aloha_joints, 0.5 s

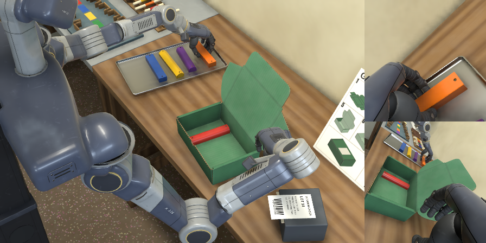R joints 29 42 -1 86 62 -116 -62, 492 -248 184, 10 24 -97, 36 90 26, 39, tips 15 20 124, 21 74 125, 4 74 126, -13 75 122, -27 77 110. L joints 32 65 -55 23 74 -40 -35, 729 377 22, 12 -2 -99, -98 17 -12, 25, tips 16 -28 124, 21 -68 125, 4 -68 125, -13 -68 122, -28 -66 109. Torso joints 594. Base. Camera -173 -942 1259, 37 61 -70, 84 -54 -3
[0.552, 1.140, -0.967, 0.399, 1.287, -0.698, -0.617, 0.26, 0.016, -0.028, 0.124, 0.021, -0.068, 0.125, 0.004, -0.068, 0.125, -0.013, -0.068, 0.122, -0.028, -0.066, 0.109, 0.510, 0.729, -0.025, 1.498, 1.076, -2.021, -1.077, 0.41, 0.015, 0.020, 0.124, 0.021, 0.074, 0.125, 0.004, 0.074, 0.126, -0.013, 0.075, 0.122, -0.027, 0.077, 0.110, 0.594, 0.000, 0.000, 0.000]

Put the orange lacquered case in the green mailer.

[0.574, 1.149, -0.979, 0.450, 1.259, -0.725, -0.566, 0.10, 0.017, -0.047, 0.118, 0.020, -0.057, 0.122, 0.004, -0.063, 0.124, -0.012, -0.066, 0.121, -0.028, -0.066, 0.109, 0.510, 0.729, -0.025, 1.499, 1.077, -2.021, -1.076, 0.41, 0.015, 0.019, 0.124, 0.021, 0.073, 0.125, 0.004, 0.075, 0.126, -0.013, 0.075, 0.121, -0.027, 0.077, 0.109, 0.594, 0.000, 0.000, 0.000]
